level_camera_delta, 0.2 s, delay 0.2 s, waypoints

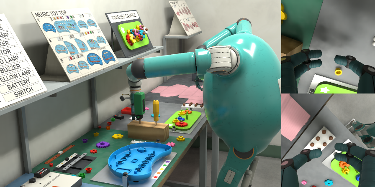R 348 554 2174, 0 100 0, 40 0 -92, 25, tips 0 -22 130, 12 21 131, -12 21 131. L -41 626 1875, 1 100 -1, 6 1 100, 25, tips 0 22 130, 12 -20 130, -12 -20 131. Base. Camera 677, -1 25 97, 100 3 0

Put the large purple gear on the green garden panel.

R500500500500499500499t500500499i500500500m500501500 L423520425500501501499i500501500m500500500 B500500500
